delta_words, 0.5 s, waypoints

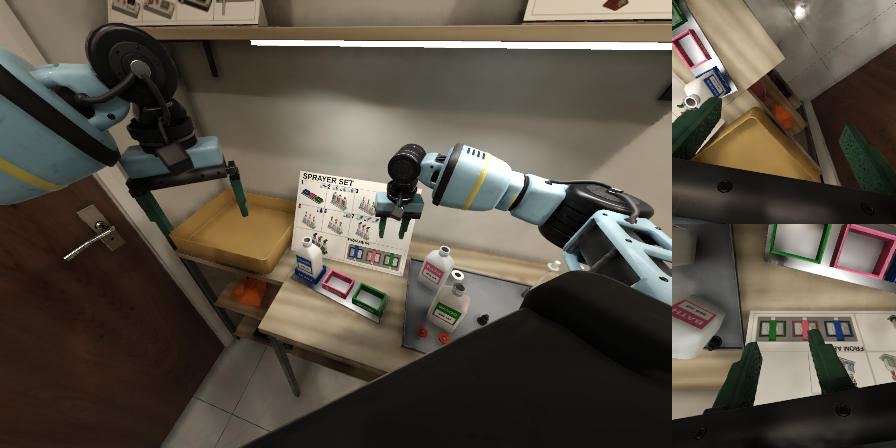R 155 424 461, -1 100 1, -100 -1 7, 44. L -219 234 297, 0 100 0, -93 0 -37, 110. Base. Camera 639, 0 65 76, 100 0 0

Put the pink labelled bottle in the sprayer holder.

R right 140 down 11 near 11 cw 5 L right 0 B500500500
